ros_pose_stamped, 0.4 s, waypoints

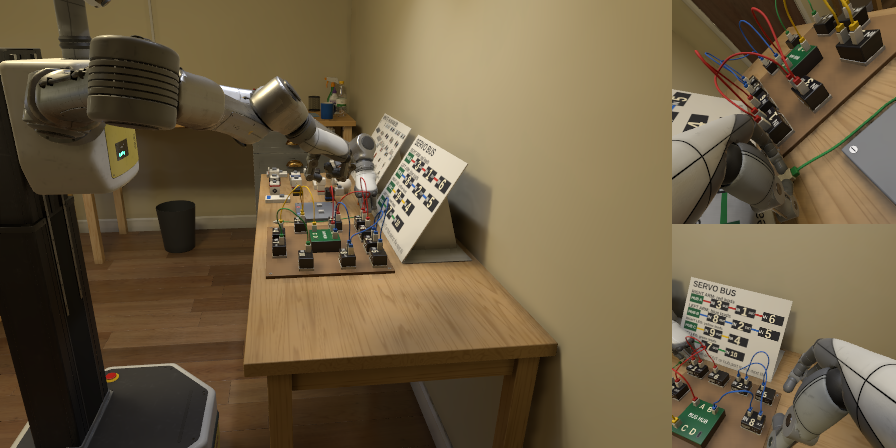R 599 -153 1010, 0 42 -91, 100 0 0, 16, tips 16 28 123, 17 74 124, 6 47 80, -11 43 71. L 760 247 775, 10 0 -100, 6 100 1, 0, tips 18 -39 122, 19 -62 122, 7 -48 67, -11 -46 60. Base. Camera 488 -1171 1285, 12 93 -35, 99 -12 1
right_pose: {position: {x: 0.5992, y: -0.1528, z: 1.0104}, orientation: {x: -0.690, y: -0.690, z: -0.154, w: 0.153}}
right_gripper: {position: 0.0159}
right_thumb: {thumb_x: 0.0159, thumb_y: 0.0281, thumb_z: 0.1225}
right_index: {index_x: 0.0174, index_y: 0.0737, index_z: 0.1236}
right_middle: {middle_x: 0.0062, middle_y: 0.0466, middle_z: 0.0796}
right_ring: {ring_x: -0.0108, ring_y: 0.0432, ring_z: 0.0709}
left_pose: {position: {x: 0.7598, y: 0.2473, z: 0.7754}, orientation: {x: 0.032, y: 0.998, z: 0.003, w: 0.048}}
left_gripper: {position: 0.0003}
left_thumb: {thumb_x: 0.0178, thumb_y: -0.0389, thumb_z: 0.1216}
left_index: {index_x: 0.0192, index_y: -0.0624, index_z: 0.1221}
left_middle: {middle_x: 0.0071, middle_y: -0.0484, middle_z: 0.0674}
left_ring: {ring_x: -0.0112, ring_y: -0.0464, ring_z: 0.0601}
base: {forward: 0.0000, left: 0.0000, turn_left: 0.000}

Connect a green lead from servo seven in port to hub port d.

right_pose: {position: {x: 0.5991, y: -0.1530, z: 1.0103}, orientation: {x: -0.690, y: -0.690, z: -0.154, w: 0.153}}
right_gripper: {position: 0.0157}
right_thumb: {thumb_x: 0.0162, thumb_y: 0.0281, thumb_z: 0.1226}
right_index: {index_x: 0.0170, index_y: 0.0734, index_z: 0.1235}
right_middle: {middle_x: 0.0062, middle_y: 0.0468, middle_z: 0.0790}
right_ring: {ring_x: -0.0109, ring_y: 0.0432, ring_z: 0.0705}
left_pose: {position: {x: 0.7586, y: 0.2476, z: 0.7922}, orientation: {x: 0.028, y: 0.998, z: -0.001, w: 0.062}}
left_gripper: {position: 0.0000}
left_thumb: {thumb_x: 0.0199, thumb_y: -0.0572, thumb_z: 0.1140}
left_index: {index_x: 0.0223, index_y: -0.0455, index_z: 0.1130}
left_middle: {middle_x: 0.0071, middle_y: -0.0480, middle_z: 0.0682}
left_ring: {ring_x: -0.0112, ring_y: -0.0464, ring_z: 0.0600}
base: {forward: 0.0001, left: -0.0001, turn_left: 0.000}
